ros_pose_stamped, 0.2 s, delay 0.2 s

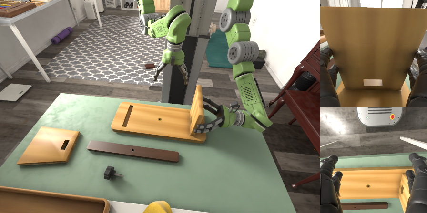R 312 -64 138, 0 0 -100, 0 100 0, 126, tips 18 -74 147, 18 74 147, -18 74 147, -18 -74 147. L 478 66 98, 1 -100 0, -100 -1 -1, 126, tips 19 80 143, 18 -80 143, -18 -76 145, -18 76 145. Base. Camera 893 -55 572, -67 -6 -74, -13 99 4
right_pose: {position: {x: 0.3117, y: -0.0645, z: 0.1384}, orientation: {x: 0.000, y: -1.000, z: 0.000, w: 0.001}}
right_gripper: {position: 0.1261}
right_thumb: {thumb_x: 0.0184, thumb_y: -0.0738, thumb_z: 0.1467}
right_index: {index_x: 0.0184, index_y: 0.0736, index_z: 0.1467}
right_middle: {middle_x: -0.0184, middle_y: 0.0736, middle_z: 0.1467}
right_ring: {ring_x: -0.0184, ring_y: -0.0736, ring_z: 0.1467}
left_pose: {position: {x: 0.4779, y: 0.0656, z: 0.0979}, orientation: {x: 0.499, y: -0.499, z: 0.505, w: 0.497}}
left_gripper: {position: 0.1261}
left_thumb: {thumb_x: 0.0186, thumb_y: 0.0800, thumb_z: 0.1432}
left_index: {index_x: 0.0184, index_y: -0.0799, index_z: 0.1429}
left_middle: {middle_x: -0.0184, middle_y: -0.0757, middle_z: 0.1450}
left_ring: {ring_x: -0.0184, ring_y: 0.0761, ring_z: 0.1448}
base: {forward: 0.0000, left: 0.0000, turn_left: 0.000}

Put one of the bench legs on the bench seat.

right_pose: {position: {x: 0.3117, y: -0.0645, z: 0.1383}, orientation: {x: 0.000, y: -1.000, z: 0.001, w: 0.001}}
left_pose: {position: {x: 0.4777, y: 0.0649, z: 0.0962}, orientation: {x: 0.499, y: -0.498, z: 0.506, w: 0.497}}
left_thumb: {thumb_x: 0.0189, thumb_y: 0.0829, thumb_z: 0.1424}
left_index: {index_x: 0.0184, index_y: -0.0835, index_z: 0.1412}
left_middle: {middle_x: -0.0184, middle_y: -0.0795, middle_z: 0.1444}
left_ring: {ring_x: -0.0184, ring_y: 0.0797, ring_z: 0.1432}
base: {forward: 0.0001, left: 0.0001, turn_left: 0.000}
